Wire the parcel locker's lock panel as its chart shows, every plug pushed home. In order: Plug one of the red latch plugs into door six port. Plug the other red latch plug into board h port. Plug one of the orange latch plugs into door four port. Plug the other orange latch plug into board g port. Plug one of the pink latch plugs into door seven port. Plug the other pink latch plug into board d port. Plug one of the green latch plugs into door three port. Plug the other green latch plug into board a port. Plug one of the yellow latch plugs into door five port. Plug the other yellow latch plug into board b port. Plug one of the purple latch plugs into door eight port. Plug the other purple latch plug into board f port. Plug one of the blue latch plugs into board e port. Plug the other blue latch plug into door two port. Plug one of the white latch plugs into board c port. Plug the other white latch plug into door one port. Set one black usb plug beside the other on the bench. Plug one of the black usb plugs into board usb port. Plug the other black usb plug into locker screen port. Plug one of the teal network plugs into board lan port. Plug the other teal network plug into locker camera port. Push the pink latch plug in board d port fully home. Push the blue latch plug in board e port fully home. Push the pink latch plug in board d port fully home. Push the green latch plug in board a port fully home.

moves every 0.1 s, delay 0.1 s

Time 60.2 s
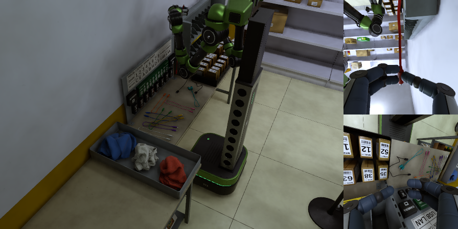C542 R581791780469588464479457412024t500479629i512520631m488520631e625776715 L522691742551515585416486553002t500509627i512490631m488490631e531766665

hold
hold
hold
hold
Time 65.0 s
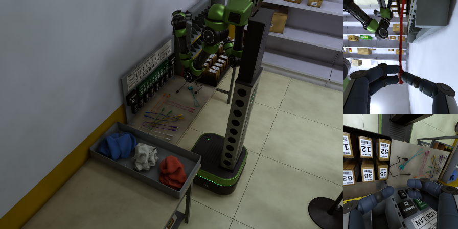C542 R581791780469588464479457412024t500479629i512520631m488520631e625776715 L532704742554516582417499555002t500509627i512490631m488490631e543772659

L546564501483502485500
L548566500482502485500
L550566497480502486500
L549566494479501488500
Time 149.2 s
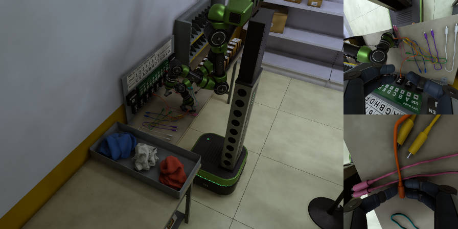C542 R536870675502599511412496548012t500486627i512515630m488515630e585770713 L505791638513588546437543435022t500520629i512481630m488481631e582776637

Rt500508496i500493497m500493496
Rt500507497i500494498m500494497
Rt500501500i500498500m500499499
Rt500494503i500504502m500504501
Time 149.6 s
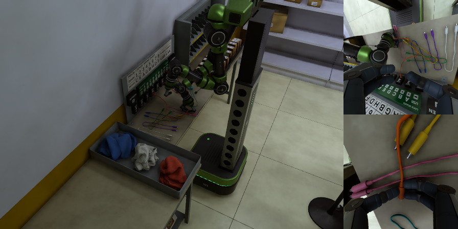C542 R535870675502599511412496548006t500490626i512513628m488512629e584770713 L504791638513588546437543435022t500520629i512481630m488481631e582776637

Rt500489504i500507503m500508502
Rt500488504i500508503m500508502
Rt500488504i500508503
Rt500489505i500508503
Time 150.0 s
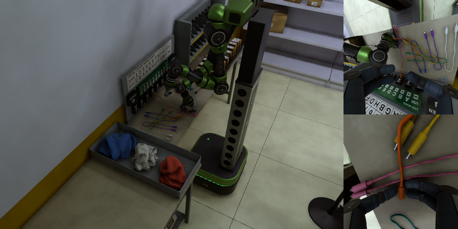C542 R535870675502599511412496548018t500483626i512517629m488520631e584770713 L505791638513588546437543435022t500520629i512481630m488481631e582776637

Rt500489505m500501500
Rt500498504i500499502m500496500
Rt500501503i500497501m500495500
Ri500496501m500495500
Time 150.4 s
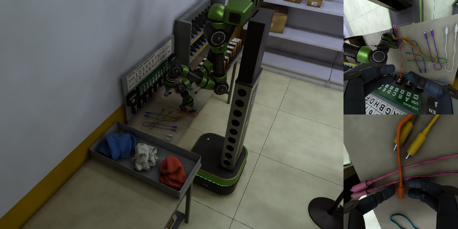C542 R535869675502599511412496548020t500482628i512519630m488518631e584770713 L505791638513588546437543435022t500520629i512481630m488481631e582776637

Rt500503502i500495500m500495500
Rt500503502i500495501m500495500
Rm500495500
Rt500503502i500496501m500495500
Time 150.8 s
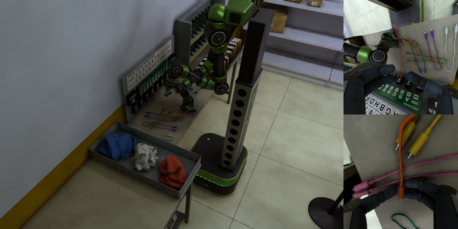C542 R536869675502599511412496548010t500486628i512514630m488512631e585770713 L505791638513588546437543435022t500520629i512481630m488481631e582776637

Rt500503502i500495501m500495500
Rt500498502m500499500
Rt500499501i500499500m500499499
Rt500504498i500497498m500495497
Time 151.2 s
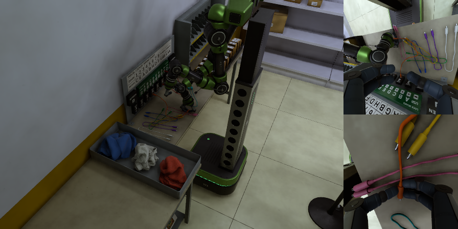C542 R535869675502599511412496548007t500487628i512511630m488511631e585770713 L505791638513588546437543435022t500520629i512481630m488481631e582776637

Rt500509496i500494497m500491496
Rt500511494i500491495m500490494
R502502501i500492496m500490495
R501500501
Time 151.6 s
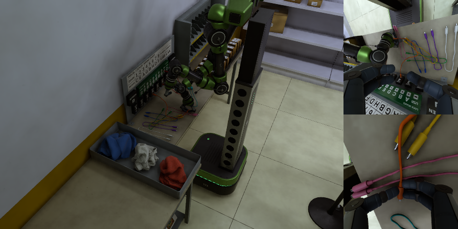C542 R535870675502599511412496548004t500489627i512510629m488509630e584770713 L505791638513588546437543435022t500520629i512481630m488481631e582776637

R501498500
R501496500
R501493500
R501491501
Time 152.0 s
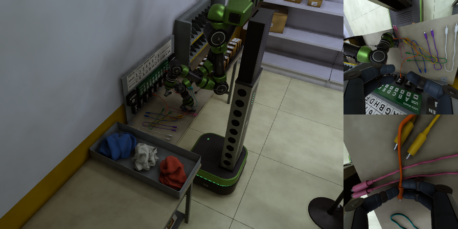C542 R535868675502599511412496548004t500489627i512510629m488509631e585770713 L504791638513588546437543435022t500520629i512481630m488481631e582776637

R501492501
hold
hold
hold
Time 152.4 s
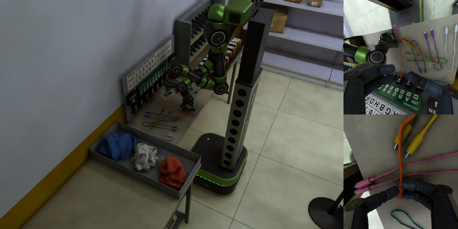C542 R535867675502599511412496548004t500489627i512510629m488509631e586771714 L504791638513588546437543435022t500520629i512481630m488481631e582776637

hold
R501490500
R502480500500499501500
R502469500498497505500
R503462501495494510500
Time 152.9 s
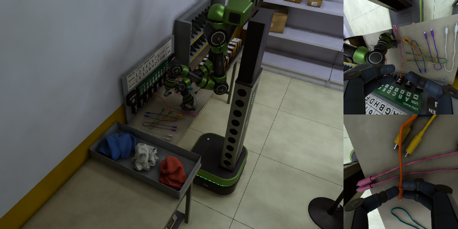C542 R535862675500599511412495547004t500489627i512510629m488509631e589772716 L504791638513588546437543435022t500520629i512481630m488481631e582776637

R504453502492488519500
R505446502489481526500
R506441503490475530500
R505439503492471531500
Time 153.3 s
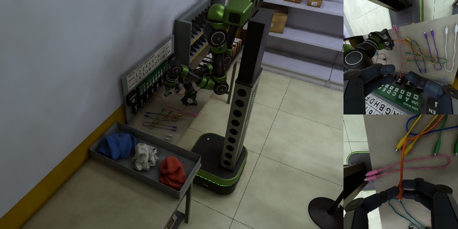C542 R535846675475597498408477532004t500489627i512510629m488509631e607777725 L505791638513588546437543435022t500520629i512481630m488481631e582776637

R503438504495468530500
R502439504498466529500
R499439508502465528500
R494441514506465527500
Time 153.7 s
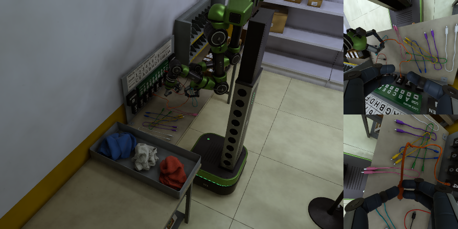C542 R535828676451586482413451505004t500489627i512510629m488509631e621778733 L505791638513588546437543435022t500520629i512481630m488481631e582776637

R484447528511466525500
R474457542517468522500
R465470554523470516500
R459482562527472510500
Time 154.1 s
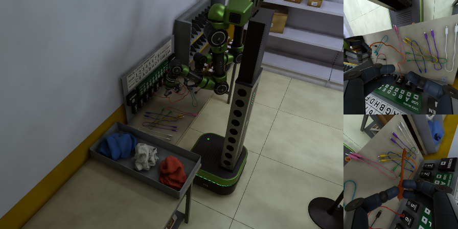C542 R528810688439573470437432462004t500489627i512510629m488509631e626778735 L505791638513588546437543435022t500520629i512481630m488481631e582776637

R455490566530474503500
R454496568531476497500
R453500568530478491500
R454504566529480485500
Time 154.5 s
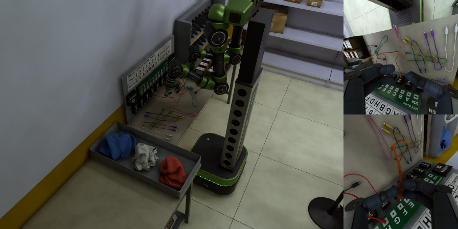C542 R515808706445580476453446430004t500489627i512510629m488509631e614778730 L505791638513588546437543435022t500520629i512481630m488481631e582776637

R458515559525483479500
R462527549522485473500
R468534536517488471500
R473534524513490473500
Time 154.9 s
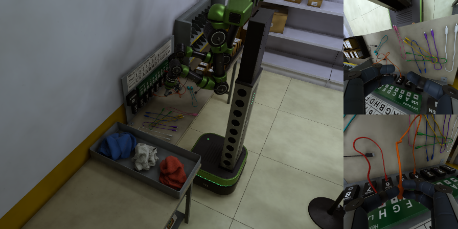C542 R501814725469595491461479411004t500489627i512510629m488509631e592774727 L505791638513588545437543435022t500520629i512481630m488481631e582776637

R476525517508494482500
R478516514504497490500
R485508510
hold
